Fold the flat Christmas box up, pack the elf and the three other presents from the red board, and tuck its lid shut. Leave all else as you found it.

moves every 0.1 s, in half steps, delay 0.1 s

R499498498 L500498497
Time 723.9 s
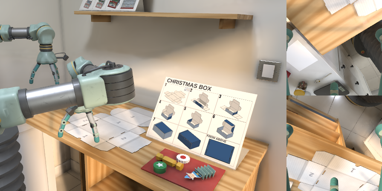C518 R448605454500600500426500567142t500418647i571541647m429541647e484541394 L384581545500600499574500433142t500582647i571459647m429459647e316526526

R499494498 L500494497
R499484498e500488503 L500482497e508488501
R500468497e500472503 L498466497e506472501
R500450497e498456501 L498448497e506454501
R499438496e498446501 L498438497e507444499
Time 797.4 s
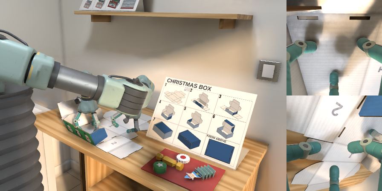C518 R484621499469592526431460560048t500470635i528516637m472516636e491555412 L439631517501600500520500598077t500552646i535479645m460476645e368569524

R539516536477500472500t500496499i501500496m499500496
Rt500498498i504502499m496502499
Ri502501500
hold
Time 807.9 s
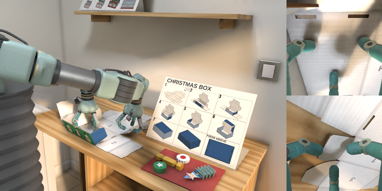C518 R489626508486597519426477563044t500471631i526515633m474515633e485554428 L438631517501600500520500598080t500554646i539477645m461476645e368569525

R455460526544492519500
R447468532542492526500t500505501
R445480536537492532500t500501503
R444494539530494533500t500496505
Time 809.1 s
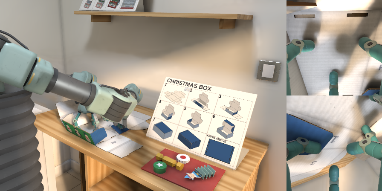C518 R467625526459575552435437541046t500468634i526515633m474515633e478567427 L438631517501600500520500598080t500554646i539477645m461476645e368569524

R517470482t500500501
R533456470t500501500
R546454461
R556450441495500496500
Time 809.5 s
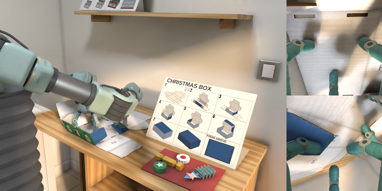C518 R470622523460576552434437541045t500469634i526515633m474515633e482565423 L438631517501600500520500598080t500554646i539477645m461476645e368569524

R566440418487500492500e555446444
R572446393475502486500
R574470375466502481500t500501499
R561504362460504477500
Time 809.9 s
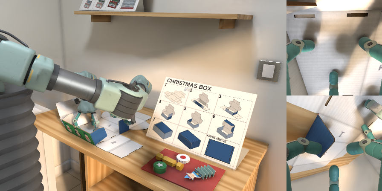C518 R481613509464582545432444547045t500469633i526515633m474515633e492555411 L438631517501600500520500598080t500554646i539477645m461476645e368569524

R545532356458504477500
R528552354456504475500
R520562357458502477500
R513552390467502482500
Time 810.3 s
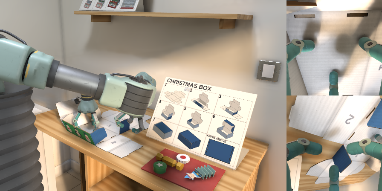C518 R489617487476593527427464558044t500470632i526515633m474515633e495551402 L438631517501600500520500598080t500554646i539477645m461476645e368569525

R506530438480500490500
R502510479
hold
hold
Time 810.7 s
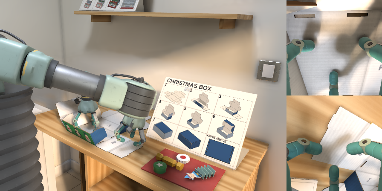C518 R491624472484598514425479563044t500470632i526515633m474515633e496551396 L438631517501600500520500598080t500554646i539477645m461476645e368569524

hold
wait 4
R499522506
R499546508500498500500
R496554508
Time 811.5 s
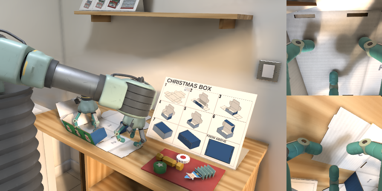C518 R491625473484598513425479563044t500470632i526515633m474515633e496551396 L438631517501600500520500598080t500554646i539477645m461476645e368569524

R495542506
R495528504
R495522504
R494514505
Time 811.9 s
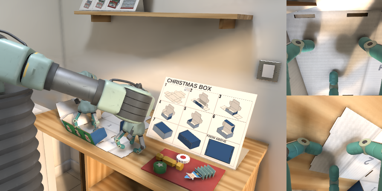C518 R491633474483598513425479562044t500470632i526515633m474515633e494556399 L438631517501600500520500598080t500554646i539477645m461476645e368569524

R489508508
R484506512
R482506513t500499502
hold
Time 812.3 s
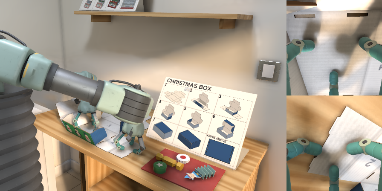C518 R490634474485598513425480563045t500469631i526515633m474515633e494556400 L438631517501600500520499598080t500554646i539477645m461477645e368569524

R484502509
R486490511t500503502
R486476511
R486466511504498505500t500505501
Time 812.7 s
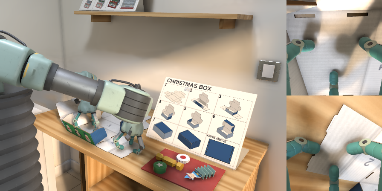C518 R490634475485598512425481563047t500466633i526515633m474515633e494556401 L438631517501600500520500598080t500554646i539477645m462477645e368569524

R486462511507500510500t500508499
R486462511514500515500t500510497
R486466511518500521500t500511496
R486474511516498518500t500513495
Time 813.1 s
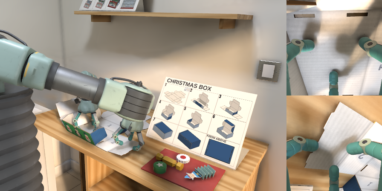C518 R489629476482597515425476562049t500463637i526515633m474515633e495554399 L438631517501600500520500598080t500554646i540477645m462476645e368569525

R486486511510498513500t500513494
Rt500514494
Rt500513494
Rt500513495
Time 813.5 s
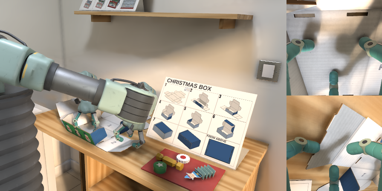C518 R489625476475595521427468560046t500467633i526515633m474515633e495554396 L438631517501600500520500598081t500555646i540477645m462477645e368569525

hold
hold
hold
Rt500508499
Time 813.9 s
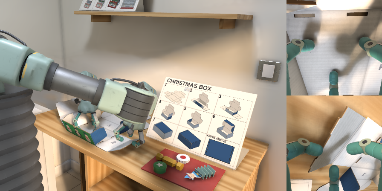C518 R489625476475595521427468560044t500471630i526515633m474515633e495554396 L438631517501600500520500598081t500555646i540477645m462477645e368569525

Rt500507500
Rt500507501
R481500512505500506500
R481492512513498518500t500506502
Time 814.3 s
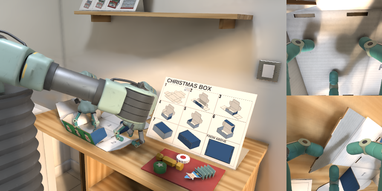C518 R489625476475595521427468560043t500472630i526515633m474515633e495554396 L438631517501600500520500598081t500555646i540477645m462477645e368569525

R480482513523498528500
R478476517530498537500t500506502
R476474518533500540500
R471476522533500540500t500504502
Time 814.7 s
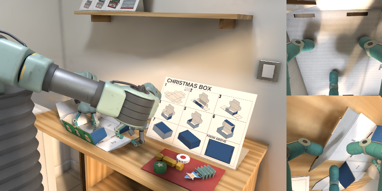C518 R488621477462587532433451555042t500474630i526515633m474515633e495556391 L438631517501600500520499598081t500555646i540477645m462477645e368569525

R471482522530500537500t500500504
R474494519520498527500t500496505
R479508516512498516500t500492507
R482518513t500489507
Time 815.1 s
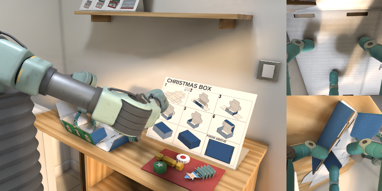C518 R484617480447573544444431546037t500481628i526515633m474515633e493560389 L438631517501600500520500598081t500555646i540477645m462477645e368569524

R484518512t500490505
R492506506t500494501
Rt500497500
R497500500t500499499
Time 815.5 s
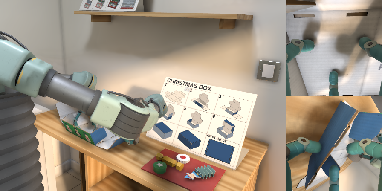C518 R482620482445571544445430545046t500468636i526515633m474515633e492562390 L438631517501600500520500598081t500554646i540477645m462476645e368569525

Rt500501498
Rt500502498
Rt500502498
Rt500502499
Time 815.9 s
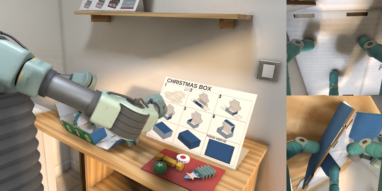C518 R482621481445571545445430545046t500467634i526515633m474515633e492562390 L438631517501600500520500598081t500554646i540477645m462477645e368569525

Rt500502499
R498496501t500502499
R492476506t500502500
R482450513t500502500e512474503
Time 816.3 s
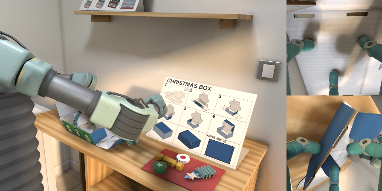C518 R482620481445571544445430545046t500468633i526515633m474515633e492562390 L438631517501600500520500598081t500554646i540477645m462477645e368569524

R471432522t500502500e515466506
R463428530e514466515
R455434536t500502499
R450440543t500502499
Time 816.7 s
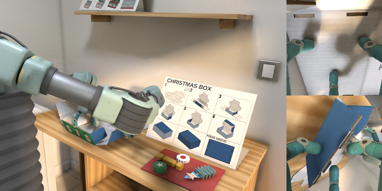C518 R478610485446571545445430545045t500469634i526515633m474515633e495556391 L438631517501600500520500598081t500554646i540477645m462477645e368569525

R445450544
R443456548
R439468548
R434476552501500502500
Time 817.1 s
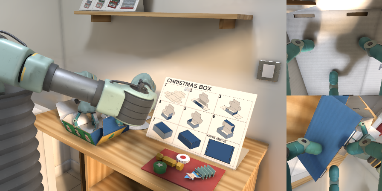C518 R469602493446571544445430545044t500470633i526515633m474515633e495554397 L438631517501600500520500598081t500554646i540477645m462477645e368569525

R432490553t500501500
R432498553
R450502540
R473502520
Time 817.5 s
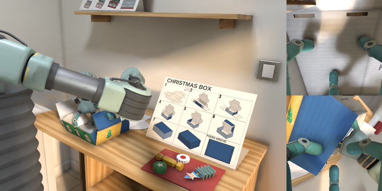C518 R459600500445571545445429545044t500471633i526515633m474515633e494555404 L438631517501600500520500598081t500554646i540477645m462477645e368569524

R516498485t500499501
R554494455
R583502430
R591516424
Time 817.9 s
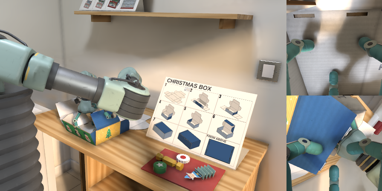C518 R459600500445571545445429545044t500471633i526515633m474515633e494555403 L438631517501600500520500598081t500554646i540477645m462477645e368569524

R588536427t500499500e506502441
R581552432t500499500
R570546443
R557532452t500500499
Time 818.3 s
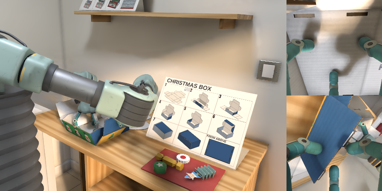C518 R476606486445570545445429545045t500469634i526515633m474515633e495556390 L438631517501600500520500598081t500554646i540477645m462477645e368569524

R536512471
hold
hold
hold
